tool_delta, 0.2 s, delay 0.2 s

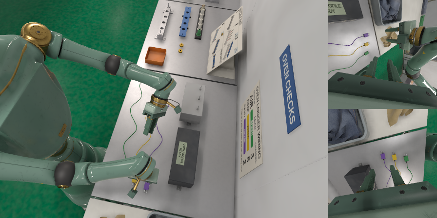R -45 927 203, 0 100 0, -98 0 19, 42. L -32 821 374, -29 69 -66, -49 -70 -52, 28. Base. Camera 1143, 3 86 51, 100 -4 0

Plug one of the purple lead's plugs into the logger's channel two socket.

R500500536 L494473525 B500500500
